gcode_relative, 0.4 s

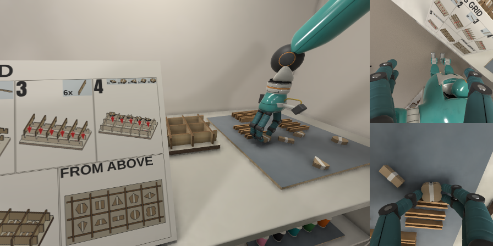R 248 -537 35, 0 0 -100, 36 93 0, 35, tips 0 -26 146, 12 26 146, -12 26 146. L 338 154 454, 0 0 -100, 0 -100 0, 126, tips 0 75 145, 12 -74 147, -12 -74 147. Base. Head -46 25. Camera 171 -66 263, 63 -65 -42, -72 -70 0

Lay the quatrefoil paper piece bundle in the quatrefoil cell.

T1 G91 G1 X3.0 Y3.0 Z37.8 A0.0 B0.0 C0.0 S20.8
